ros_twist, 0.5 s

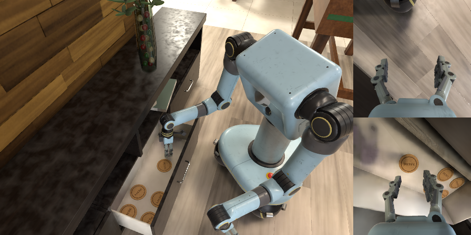R 482 -269 217, 8 8 -99, 16 98 9, 54. L 403 241 251, -37 0 -93, 0 100 0, 104. Camera 763 475 1350, -29 -62 -73, -91 42 0

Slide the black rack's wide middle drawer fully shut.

right_twist: {linear: {x: -0.096, y: 0.046, z: 0.196}, angular: {x: 0.19, y: -0.16, z: -0.40}}
right_gripper: {position: 0.000}
left_twist: {linear: {x: 0.000, y: 0.000, z: 0.000}, angular: {x: 0.00, y: 0.00, z: 0.00}}
left_gripper: {position: 0.104}
